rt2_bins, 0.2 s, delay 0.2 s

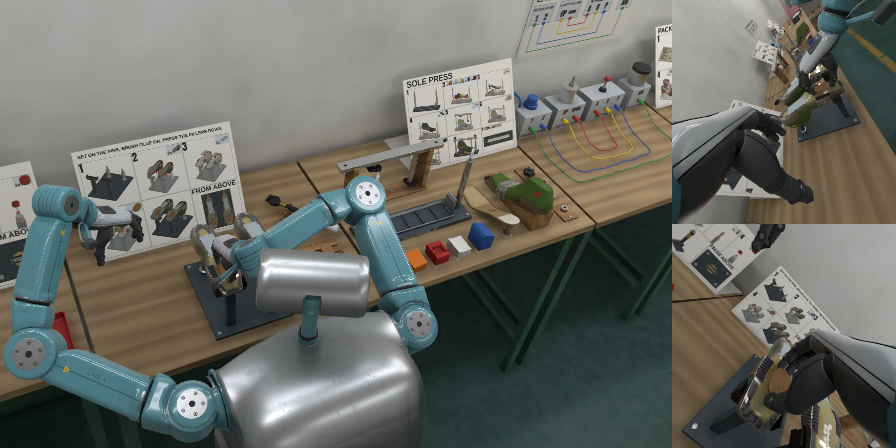R 454 43 197, 18 -1 -98, 98 6 18, 41, tips 15 19 125, 21 74 125, 4 74 125. L 514 260 293, 0 0 -100, -42 91 0, 85, tips 15 3 125, 21 -97 125, 4 -97 125. Base. Camera -572 400 1433, 60 -38 -70, -45 -89 9

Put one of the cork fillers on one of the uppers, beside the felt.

0 128 128 128 128 128 128 135 128 126 128 128 129 128 128 130 128 128 128 128 128 128 128 29 128 128 128 128 128 128 128 128 128 128 128 128
